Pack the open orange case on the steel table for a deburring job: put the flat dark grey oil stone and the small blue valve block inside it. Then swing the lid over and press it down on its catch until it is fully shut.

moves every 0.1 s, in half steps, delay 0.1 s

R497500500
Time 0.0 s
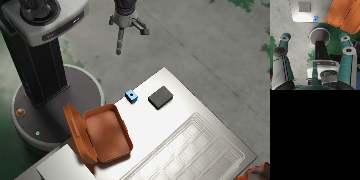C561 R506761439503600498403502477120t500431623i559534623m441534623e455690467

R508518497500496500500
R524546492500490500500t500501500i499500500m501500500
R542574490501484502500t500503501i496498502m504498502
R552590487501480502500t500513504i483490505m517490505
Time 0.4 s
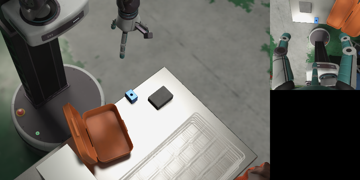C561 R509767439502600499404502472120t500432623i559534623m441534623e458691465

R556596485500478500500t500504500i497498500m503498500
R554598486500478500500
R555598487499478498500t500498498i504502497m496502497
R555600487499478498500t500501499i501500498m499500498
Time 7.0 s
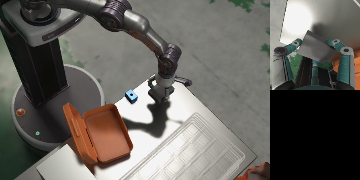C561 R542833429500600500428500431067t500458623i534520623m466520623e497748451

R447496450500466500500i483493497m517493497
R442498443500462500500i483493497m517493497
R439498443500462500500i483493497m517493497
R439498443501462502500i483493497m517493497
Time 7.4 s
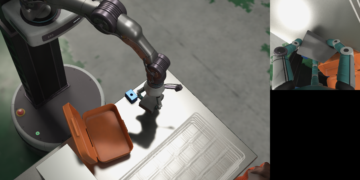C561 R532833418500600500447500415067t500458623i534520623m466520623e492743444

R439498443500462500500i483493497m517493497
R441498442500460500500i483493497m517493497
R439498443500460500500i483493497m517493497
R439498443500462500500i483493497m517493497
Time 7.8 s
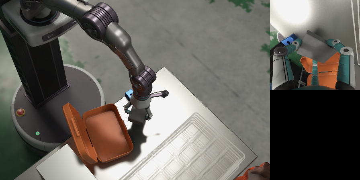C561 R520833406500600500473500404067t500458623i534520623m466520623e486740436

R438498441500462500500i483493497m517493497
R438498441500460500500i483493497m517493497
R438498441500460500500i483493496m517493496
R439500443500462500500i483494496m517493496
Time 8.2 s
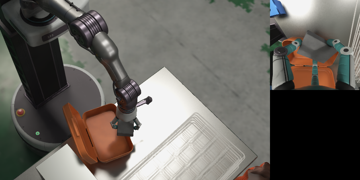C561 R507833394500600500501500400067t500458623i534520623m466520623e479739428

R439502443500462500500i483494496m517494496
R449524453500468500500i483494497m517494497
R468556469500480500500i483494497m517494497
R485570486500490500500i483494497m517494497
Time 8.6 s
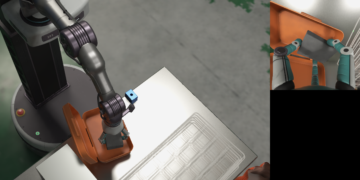C561 R496837383500600500525500403067t500458623i534520623m466520623e472743421

R495560496i483494497m517494497
R497540500t500502500i491497499m509497499
Rt500499500i499500500m501500500
R498502501t500498500i502501500m498501500
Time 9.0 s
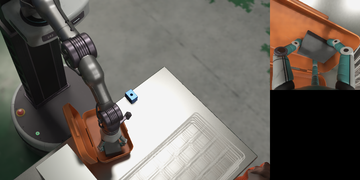C561 R495848382500600500528500404068t500458623i534520623m466520623e471754419

Rt500496500i503502500m497502500
R498500501t500494500i506504500m494504500
Rt500496500i506504500m494504500
Ri504502500m496502500
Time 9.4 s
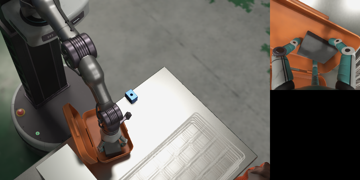C561 R495848382500600500528500404078t500453623i539523623m461523623e471755419

hold
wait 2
R498470501
R501440504499502498500
R508430524496510498500
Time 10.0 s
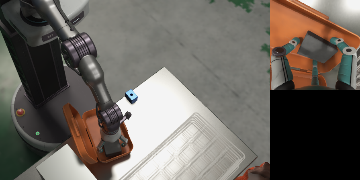C561 R495846382500600500528500404082t500452623i541524623m459524623e471753419

R515438548494520495500
R523456570493528493500
R527472579493532490500t500505500i496498500m504498500
R529480585495534489500
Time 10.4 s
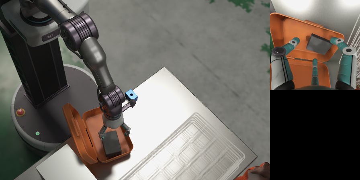C561 R499834391503600496515495401082t500452623i541524623m459524623e473735425

R530482587496534488500t500505500i496498500m504498500
R531482588497532485500t500503500i496498500m504498500
R533482590498532484500t500504500i496498500m504498500
R531480591500530483500t500502500
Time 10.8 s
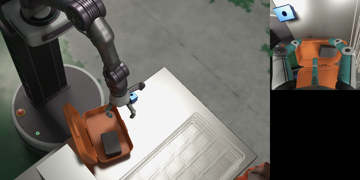C561 R505830408510599490491491401072t500458623i537522623m463522623e478725435

R531480588502528482500t500507499i492495499m508495499
R527484575503524483500t500502500i498499500m502499500
R520488559503518488500t500507499i492496499m508496499
R510492535503510493500t500500501i501500500m499500500
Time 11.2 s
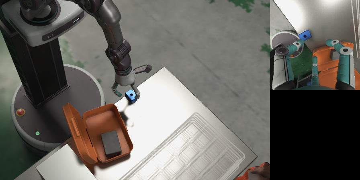C561 R511826423519597486471492404061t500463623i532518623m468518623e482718446

Rt500499500
hold
Rt500499500
hold
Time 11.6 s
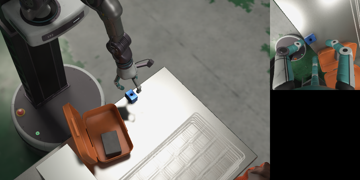C561 R513825429522597486465495406059t500464623i531518623m469518623e482717449

hold
R499500498
hold
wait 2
R497528500
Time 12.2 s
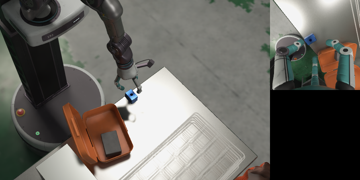C561 R514825429522597486465495406060t500463623i532518623m468518623e483717449

R497558500502502499500
R497580500502504499500
R497586500
R496576501
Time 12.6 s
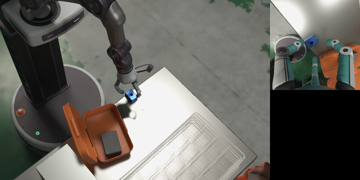C561 R514835429522597486464495407060t500463623i532518623m468518623e487726446

R496556501
R494528499
hold
hold
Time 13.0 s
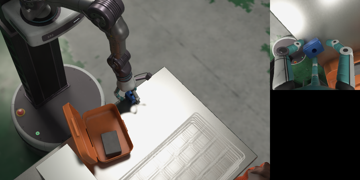C561 R513848429522597486463495407060t500463623i532518623m468518623e490737444

R497498500t500506500i495497500m505497500
Rt500512500i490494500m510494500
Rt500512500i490494500m510494500
Rt500512500i490494500m510494500
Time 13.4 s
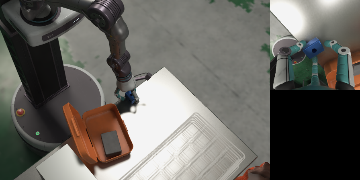C561 R513848429522597486463495407046t500471623i526515623m474515623e490737444

Rt500498500i490494500m510494500
Rt500501500i499499500m504498500
R497500500t500506498i496498498m504498498
Rt500512496i494496496m506496496
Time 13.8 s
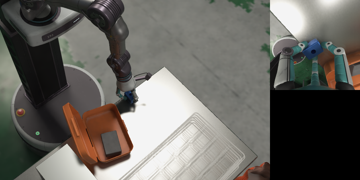C561 R513848429522597486463495407036t500473624i521512624m480511624e490737444

Rt500510497i494496497m505496497
Ri495496498m505496497
Ri496497498m505496497
Ri496496498m506495497
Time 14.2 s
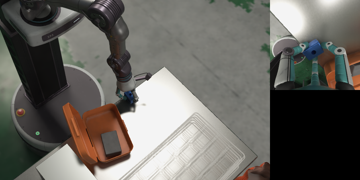C561 R513848429522597486463495407034t500476623i520511622m480512623e490737444

Ri496496498m506495498
R497496500i496496498m505495498
R497478500i496496498m505495498
R497458500i497496499m505495498
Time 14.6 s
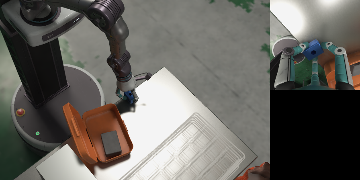C561 R513847429522597486463495407034t500476623i519511622m480512622e490737444

R497440500i497496499m505494498
R497434500i496496498m506494497
R496442498t500509497i495495498m507493497
R496458498t500510496i494494497m508492496
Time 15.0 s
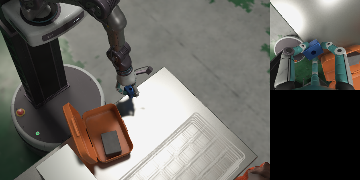C561 R513835429522596486463495407034t500476623i519511622m480512622e487727446

R497476500i493494497m509492496
Ri494494497m509491496
Ri494494497m509491496
Ri494494497m508491496
R494498495500502500500t500510496i494494497m508491496
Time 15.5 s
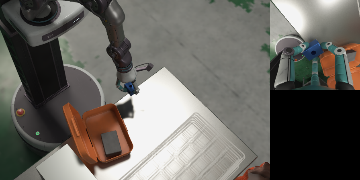C561 R513832429522597486463495407033t500476623i519511622m480512622e485722447

R479498478501504502500i495494498m508491496
R460498458500508503500i495494498m508491496
R442500440500512503500t500511496i495494498m508491496
R433500430500516503500i495494498m508491496
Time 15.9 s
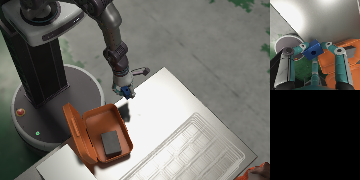C561 R510832425520597486461495408033t500476623i519511622m480512622e483722444

R429498425501518504500i495494498m508491496
R428500424501516504500i495494498m508490496
R429510425501516504500i495494498m508490496
R435524434500514503500i495494498m508490496
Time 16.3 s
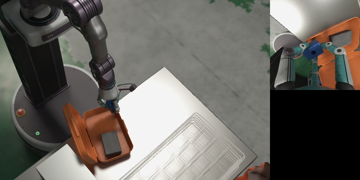C561 R495832409515597483449493414033t500476623i519511622m480512622e475722434

R455546458500508503500i495494498m508490496
R480562482i495494498m508490496
R492558496i495494498m508490496
R496544498t500508497i497496498m506493497
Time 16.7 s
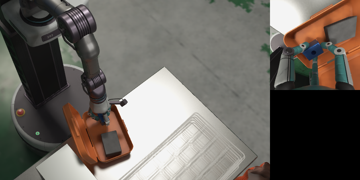C561 R488842402513598483445493417033t500476623i519511623m480512622e471730426

R497522500t500503499i499499499m502497499
Rt500499500i501501500m499501500
R497498502t500497500i503502500m497502500
Rt500496500i504502500m496502500
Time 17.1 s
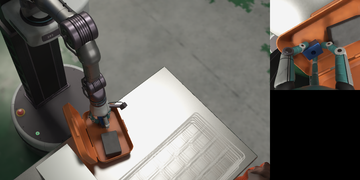C561 R488847402513598483445492417035t500475623i520511622m479512623e472736424

hold
Ri503502500
R497500500t500499500
hold
hold
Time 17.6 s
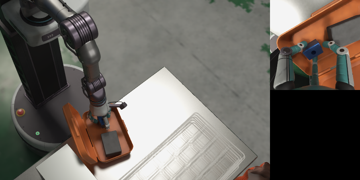C561 R488847402513598483445492417044t500471623i524514622m475514623e472736424

hold
R498494501
R498482501e500484500
R497468500i501501500e500468500
R497454500e500456500
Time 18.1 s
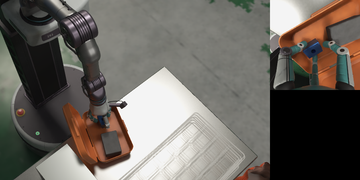C561 R488844402513598483445492417044t500471623i525514623m475514623e472734424

R497444500e498446501
R498446501e498448501
R498452501e500454500
R497456500e500456500
